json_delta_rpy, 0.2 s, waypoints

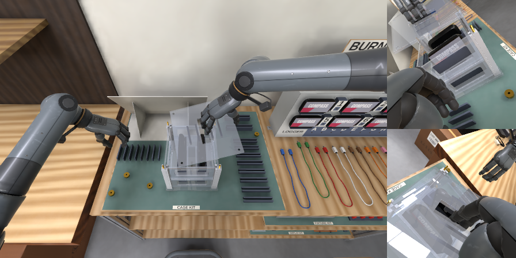R 524 -105 292, 12 -17 -98, -14 97 -19, 90, tips 17 -4 123, 29 104 124, 6 103 125, -18 103 121. L 505 286 210, -1 0 -100, -17 99 0, 33, tips 17 -22 124, 26 -71 124, 6 -71 124, -15 -71 121. Base. Head -1 52. Camera 127 -1 774, 62 -1 -78, -1 -100 0

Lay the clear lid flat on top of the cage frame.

{"right": {"position": {"x": -12.7, "y": 27.5, "z": -26.4}, "rotation": {"roll": 6.3, "pitch": 6.0, "yaw": -5.7}, "grip": 0.79, "thumb": {"thumb_x": 2.4, "thumb_y": 36.8, "thumb_z": -1.0}, "index": {"index_x": -1.0, "index_y": -18.8, "index_z": 3.9}, "middle": {"middle_x": 0.0, "middle_y": -11.6, "middle_z": 0.9}, "ring": {"ring_x": 0.1, "ring_y": -6.6, "ring_z": 0.8}}, "left": {"position": {"x": -0.6, "y": 0.1, "z": 0.4}, "thumb": {"thumb_x": 0.1, "thumb_y": -0.1, "thumb_z": 0.0}, "index": {"index_x": -0.4, "index_y": 0.5, "index_z": 0.0}, "middle": {"middle_x": 0.0, "middle_y": -0.1, "middle_z": 0.0}, "ring": {"ring_x": -0.2, "ring_y": 0.0, "ring_z": 0.0}}}
